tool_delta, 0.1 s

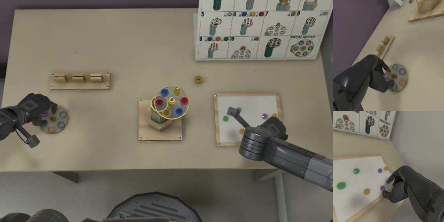R 305 1045 260, 1 100 0, 81 -1 59, 14, tips 15 27 124, 15 67 126, 6 44 74, -10 40 66, -21 39 59. L -370 1052 318, -1 100 0, -56 -1 -83, 14, tips 15 -27 124, 15 -67 125, 6 -43 74, -10 -40 66, -22 -39 60. Base. Camera 1091, 1 95 31, 100 -1 0

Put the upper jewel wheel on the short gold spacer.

R500500500500500500499t500500500i500500500m500499500r500499500l500500500 L501500500500500500501t500499500i500500500m500500499r500501500l500500499
